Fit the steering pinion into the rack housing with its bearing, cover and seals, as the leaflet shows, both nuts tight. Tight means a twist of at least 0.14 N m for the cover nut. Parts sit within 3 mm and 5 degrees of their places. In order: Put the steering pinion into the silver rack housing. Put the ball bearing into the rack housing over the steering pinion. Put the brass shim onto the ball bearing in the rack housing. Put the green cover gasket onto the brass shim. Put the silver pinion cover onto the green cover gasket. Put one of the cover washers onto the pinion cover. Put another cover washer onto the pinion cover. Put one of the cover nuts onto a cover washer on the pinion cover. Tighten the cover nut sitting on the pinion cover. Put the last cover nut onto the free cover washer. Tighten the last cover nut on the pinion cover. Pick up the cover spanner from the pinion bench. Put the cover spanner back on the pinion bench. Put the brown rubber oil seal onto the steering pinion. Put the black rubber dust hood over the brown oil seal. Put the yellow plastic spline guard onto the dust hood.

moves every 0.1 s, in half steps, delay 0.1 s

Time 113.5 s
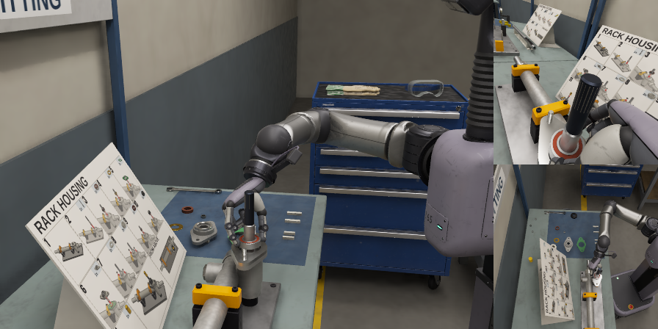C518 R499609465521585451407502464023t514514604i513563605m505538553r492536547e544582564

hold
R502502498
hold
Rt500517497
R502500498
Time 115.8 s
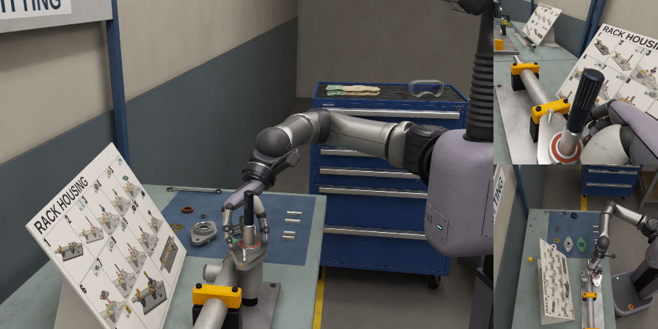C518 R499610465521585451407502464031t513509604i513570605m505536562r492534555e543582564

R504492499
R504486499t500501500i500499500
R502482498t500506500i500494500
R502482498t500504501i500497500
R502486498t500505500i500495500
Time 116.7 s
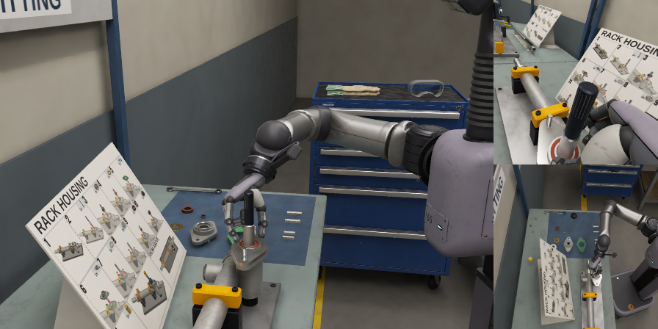C518 R499607465521585451407502464020t513516604i513562605m505536562r492534555e544581564

Rt500505499i500494499m500500499r500500499
Rt500502500i500499500m500500501r499500500
Rt500505499i500495499m500500499
Rt500500501i500501501m500500501r500500501
Rt500503500i500496500m500500499r501500500
R500500498t500500501i500499500m500500501
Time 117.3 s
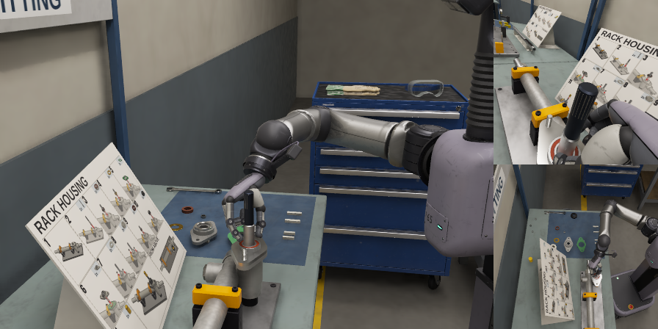C518 R499607465521585451407502464014t513520604i513558605m505536562r491534556e544581564

R500502498t501508498i501492498m500500499r500500499
R500506498t500499500i500502500m500500501r499500500
R502506498
R502508498t499497501i499505501r500500501
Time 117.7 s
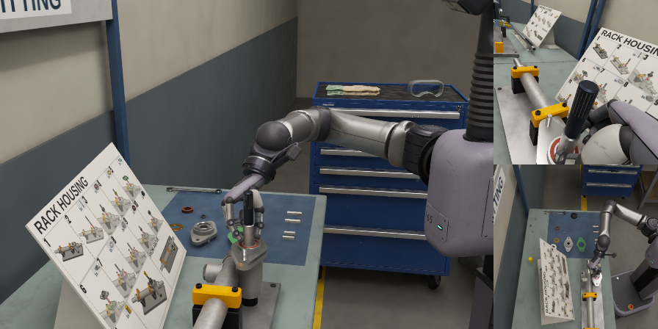C518 R499607465521585451407502464010t513523604i513555605m505536562r491534555e544581564

R502508498i499502501
R502508498
R502508498t500501500i500499500
R500510498
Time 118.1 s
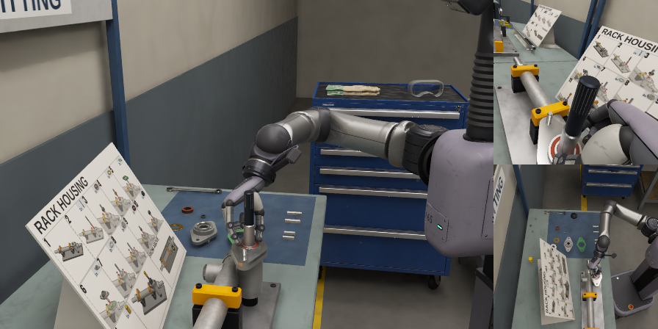C518 R499608465520584450407502464014t513520605i513558606m505536563r492534556e544581564

R500512498502500500500
R500514498
R501516496t498501500
R501516496t497501500
Rt496501500i500499499
hold
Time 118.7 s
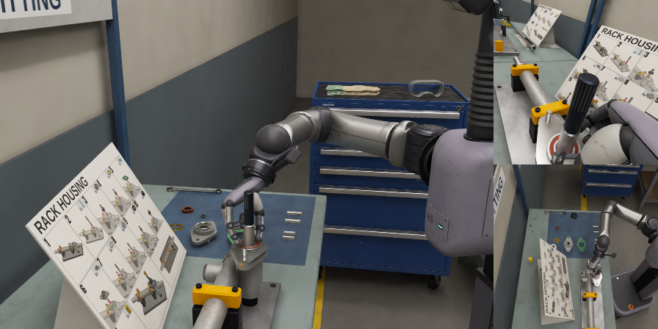C518 R499609465521584451407502464013t515521604i513559605m505536563r492534556e544581564

Rt495501500
Rt496501500
Rt498507498i501492498m500500499r500500499
Rt499513497i502486497m500500497r500500497
R501516494t499517495i502483495
Rm500500497
Rt498514496m500500497r500500498
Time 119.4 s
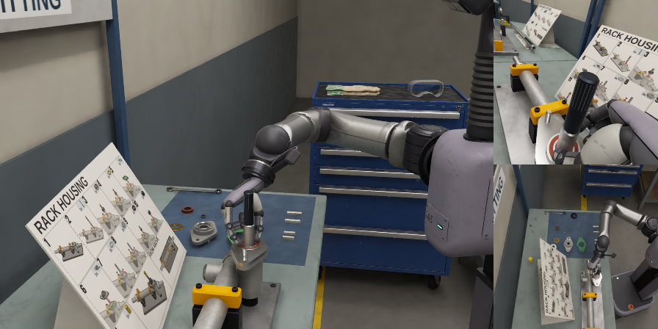C518 R499609465520585451407502464010t516524604i513558605m505536560r492534553e544581564

R503512495t498512496i502486496r500500498
R503506495t498512497m500500497r500500498
R503498495t497510497i501488497m500500499e497506497
R503492495t497504499i500494499m500500502r500500501
R503486495t497494500i500503500m500500505r500500504
